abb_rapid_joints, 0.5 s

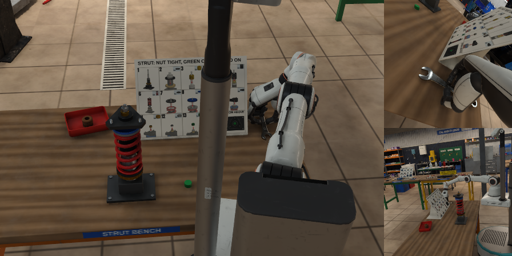R joints 8 81 30 3 100 -147, 764 12 698, 0 -3 -100, -17 98 -3, 5, tips 24 45 155, 26 83 156, 9 61 105, -14 57 93, -30 56 84. Torso joints 465. Base. Camera -739 114 1861, 77 9 -63, 14 -99 2
MoveAbsJ [8.2,80.9,29.7,2.7,99.9,-147.2], vmax, fine, tool0;
g_MoveTo 5.4;
Set_thumb [24.2,45.3,154.7];
Set_index [25.6,82.6,156.0];
Set_middle [9.2,61.4,105.1];
Set_ring [-14.0,57.1,93.3];
Set_little [-30.0,55.9,84.4];
Set_torso [465.1];
Set_base [0.0,0.0,0.0];

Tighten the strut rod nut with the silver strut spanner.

MoveAbsJ [8.2,81.0,29.7,2.8,99.8,-147.2], vmax, fine, tool0;
g_MoveTo 0.0;
Set_thumb [25.2,50.3,152.7];
Set_index [26.6,79.6,155.0];
Set_middle [9.3,61.9,96.2];
Set_ring [-13.9,58.0,86.2];
Set_little [-30.2,57.2,77.5];
Set_base [0.1,-0.3,0.0];
